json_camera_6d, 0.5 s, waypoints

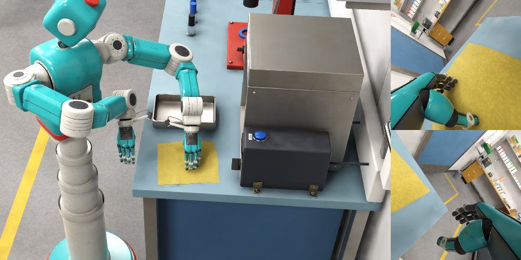R -183 74 1820, 3 77 64, 8 64 -77, 38, tips 10 7 82, 14 55 83, 3 55 83, -8 56 80, -19 57 72. L -24 91 1885, -7 76 64, -8 -65 76, 56, tips 10 3 82, 13 -63 82, 3 -63 83, -8 -64 80, -19 -64 70. Camera 2215, 2 -74 -67
{"right": {"position": [-0.183, 0.074, 1.820], "rotation": [0.997, -0.073, 0.041, 0.078, 0.637, -0.767], "gripper": 0.038, "thumb": [0.010, 0.007, 0.082], "index": [0.014, 0.055, 0.083], "middle": [0.003, 0.055, 0.083], "ring": [-0.008, 0.056, 0.080], "little": [-0.019, 0.057, 0.072]}, "left": {"position": [-0.024, 0.091, 1.885], "rotation": [-0.994, -0.006, -0.107, -0.078, -0.646, 0.760], "gripper": 0.056, "thumb": [0.010, 0.003, 0.082], "index": [0.013, -0.063, 0.082], "middle": [0.003, -0.063, 0.083], "ring": [-0.008, -0.064, 0.080], "little": [-0.019, -0.064, 0.070]}}

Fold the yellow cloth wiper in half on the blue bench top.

{"right": {"position": [-0.182, 0.075, 1.819], "rotation": [0.997, -0.073, 0.040, 0.078, 0.637, -0.767], "gripper": 0.038, "thumb": [0.010, 0.007, 0.082], "index": [0.014, 0.055, 0.083], "middle": [0.003, 0.055, 0.083], "ring": [-0.008, 0.055, 0.080], "little": [-0.019, 0.057, 0.072]}, "left": {"position": [-0.024, 0.105, 1.864], "rotation": [-0.994, -0.006, -0.107, -0.078, -0.642, 0.763], "gripper": 0.054, "thumb": [0.011, 0.000, 0.083], "index": [0.014, -0.064, 0.083], "middle": [0.003, -0.064, 0.083], "ring": [-0.008, -0.064, 0.080], "little": [-0.019, -0.064, 0.070]}}
